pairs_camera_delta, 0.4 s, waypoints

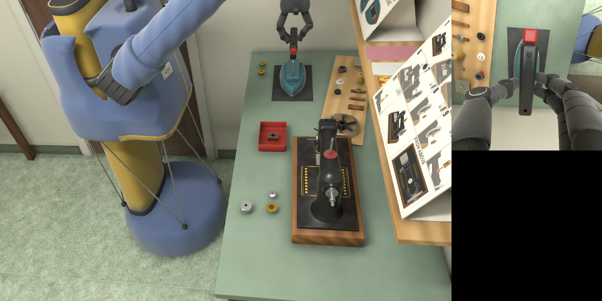R 272 -456 1574, 9 71 70, -99 -3 16, 26, tips 0 -24 176, 15 24 178, -15 24 178. Base. Camera 1801, -9 -71 -70

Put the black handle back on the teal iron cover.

position x=-2 y=+5 z=+6 rotation rx=+0.1 ry=+0.3 rz=+0.4 grip=-15 thumb thumb_x=+0 thumb_y=+8 thumb_z=-3 index index_x=+0 index_y=-7 index_z=-2 middle middle_x=+0 middle_y=-7 middle_z=-2 | base forward=+0 left=+0 turn_left=+0.0
